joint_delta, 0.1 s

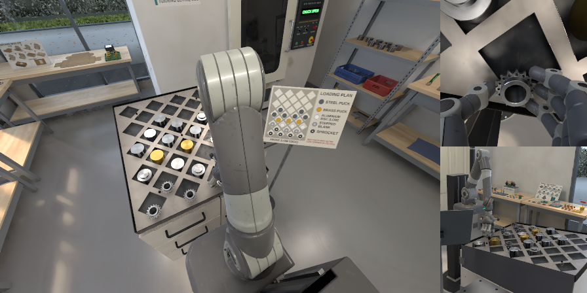R joints -1 20 -18 143 32 16 26, 405 -92 30, 12 0 -99, 17 -99 2, 62, tips 0 -41 175, 30 32 177, 0 45 178, -30 32 177. Torso joints 828. Base. Head -27 48. Camera 11 121 798, 60 -31 -74, -45 -89 0

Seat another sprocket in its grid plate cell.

R500500500501500502500501t500499500i500501500m500501500r500501500 B500500500
